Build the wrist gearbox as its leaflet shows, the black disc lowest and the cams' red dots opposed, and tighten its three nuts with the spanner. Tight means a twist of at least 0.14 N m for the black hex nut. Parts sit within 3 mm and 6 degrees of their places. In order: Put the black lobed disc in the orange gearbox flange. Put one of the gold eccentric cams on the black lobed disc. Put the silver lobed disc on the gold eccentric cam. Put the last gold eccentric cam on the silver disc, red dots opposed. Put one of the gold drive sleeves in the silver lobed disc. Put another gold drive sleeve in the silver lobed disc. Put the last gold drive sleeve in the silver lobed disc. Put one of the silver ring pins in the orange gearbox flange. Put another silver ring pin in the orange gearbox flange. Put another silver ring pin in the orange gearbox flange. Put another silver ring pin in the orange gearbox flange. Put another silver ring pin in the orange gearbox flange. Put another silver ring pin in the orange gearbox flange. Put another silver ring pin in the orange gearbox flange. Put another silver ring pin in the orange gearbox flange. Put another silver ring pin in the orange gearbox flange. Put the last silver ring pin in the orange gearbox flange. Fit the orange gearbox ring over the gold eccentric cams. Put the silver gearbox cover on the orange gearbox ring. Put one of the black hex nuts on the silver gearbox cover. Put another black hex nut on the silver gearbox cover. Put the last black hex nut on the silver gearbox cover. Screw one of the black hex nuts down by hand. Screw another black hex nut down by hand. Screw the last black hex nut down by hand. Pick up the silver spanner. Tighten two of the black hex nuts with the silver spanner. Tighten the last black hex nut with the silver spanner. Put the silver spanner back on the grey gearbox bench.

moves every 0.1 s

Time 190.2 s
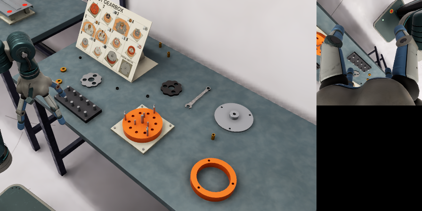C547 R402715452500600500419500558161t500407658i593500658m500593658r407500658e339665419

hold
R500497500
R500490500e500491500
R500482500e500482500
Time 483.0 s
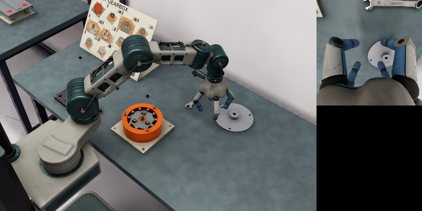C547 R561754491507600503600492503078t500453658i552500658m500550658r449500658e484674475

R557514509503512497500t500512500i488500500m500488500r512500500
R551512508502510497500t500506500i487500500m500493500r512500500
R539509505502507498500t500504500i494500500m500494500r506500500
R526506504502505498500m500499500r501500500
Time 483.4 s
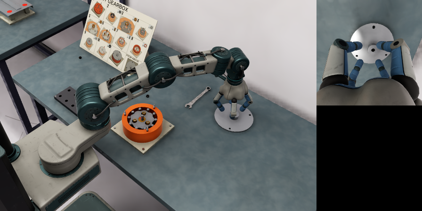C547 R580759494510599504599491489060t500462658i540500658m500540658r460500658e503690473

R513502502t500505498i495500498m500494498r505500498
R504500502t500501500i497500500m500498500r502500500
Ri498500500m500498500r502500500
Rt500498501
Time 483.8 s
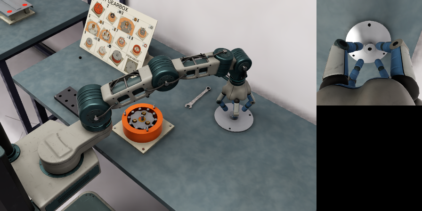C547 R582759494511599504599489488056t500463658i538500658m500538657r462500657e506693472

hold
R501504500
R501511501
R502516501
R501516502
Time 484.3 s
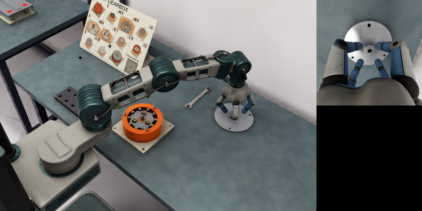C547 R583763495511599504599490488056t500463658i538500658m500537657r462500658e506695472

R502515501
R501514501
R501510500
hold
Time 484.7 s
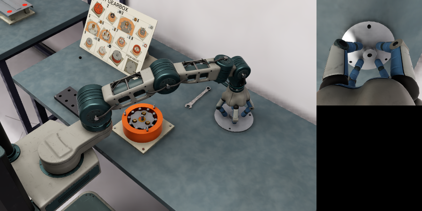C547 R583769495511599505599489488056t500463657i538500658m500537657r462500658e507697473

hold
hold
Rt500504500i495500500m500495500r505500500
hold
Rt500505500i495500500m500495500r505500500
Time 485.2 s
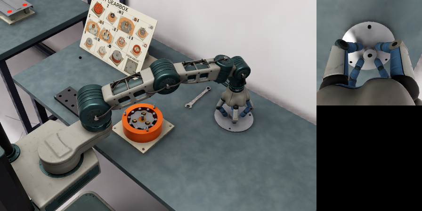C547 R583769495511599505599490488050t500466657i535500658m500534657r465500658e507697473

Rt500504500i495500500m500495500r505500500
R501502500t500504500i495500500m500495500r505500500
Rt500504500i495500500m500495500r505500500
Rt500504501i495500500m500495500r505500500
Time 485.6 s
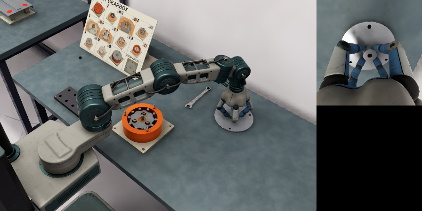C547 R583769495511599505599490488040t500471657i529500658m500529658r471500658e507697473

Rt500504501i495500500m500501500r505500500
Rt500504501i499500500m500501500r505500500
Rt500503498i493500497m500492497r506500497
Rt500510495i481500491m500480492r517500492
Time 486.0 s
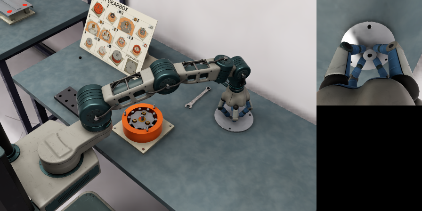C547 R583769495511599505599490488036t500474657i528500658m500528657r474500658e507697473

Rt500516491i471500484m500471486r527500485
Rt500518491i469500483m500470485r529500484
Rr529500484
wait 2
R501497500
R501491500
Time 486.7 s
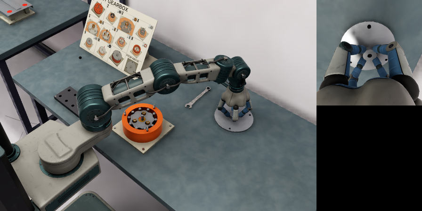C547 R583769495511599504599489488033t500475656i526500657m500527657r475500657e507697473

R499483500
R497474500
R489473498500498500500
R477478496499495500500e477475506
